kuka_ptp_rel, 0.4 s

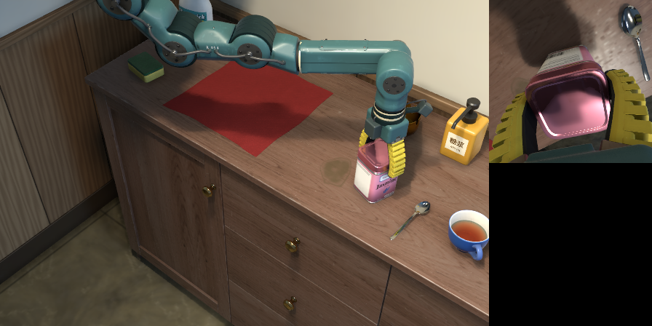R joints 61 43 39 15 0 -96 -41, 217 -518 89, 0 0 -100, -34 -94 0, 77. Torso joints 323. Base. Camera -734 -974 1082, 53 48 -70, 65 -76 -2

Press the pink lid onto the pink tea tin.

PTP_REL {A1 0.08, A2 -0.10, A3 0.31, A4 0.07, A5 0.00, A6 -0.29, A7 -0.08}
GRIP(65.9)
